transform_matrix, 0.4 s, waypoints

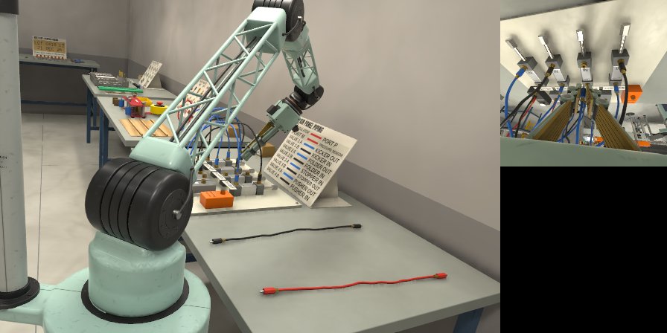R 862 -173 141, -13 60 -79, -97 -22 -1, 13. Base. Camera -617 -176 534, 96 -1 -29, 3 -99 13
matrix: 0.183 -0.974 -0.131 0.862 -0.768 -0.225 0.600 -0.173 -0.614 -0.009 -0.789 0.141; gripper: 0.013
base: 0.000 0.000 0.000

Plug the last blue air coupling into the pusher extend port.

matrix: 0.212 -0.954 -0.213 0.838 -0.678 -0.301 0.670 -0.126 -0.704 0.003 -0.711 0.117; gripper: 0.000
